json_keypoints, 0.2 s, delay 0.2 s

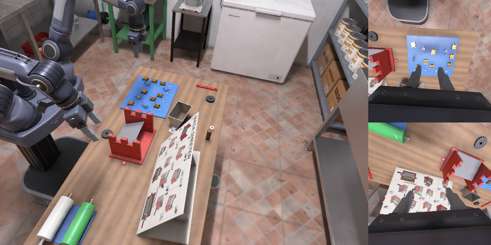R 529 -241 307, 39 10 -91, -45 89 -10, 75. L 453 290 275, 0 0 -100, -1 100 0, 38. Base. Camera 908 -680 933, -13 67 -73, 96 27 8
{"right": {"points": [482.3, -252.8, 416.7, 550.8, -283.1, 311.6, 508.2, -198.7, 302.4]}, "left": {"points": [453.3, 289.1, 394.6, 453.1, 318.7, 274.7, 453.5, 260.3, 274.5]}, "base": [0.0, 0.0, 0.000]}

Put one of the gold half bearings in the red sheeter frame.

{"right": {"points": [491.0, -292.3, 405.8, 558.8, -314.8, 298.3, 498.9, -241.9, 287.3]}, "left": {"points": [469.5, 285.8, 362.7, 468.9, 315.4, 242.8, 469.9, 256.9, 242.6]}}
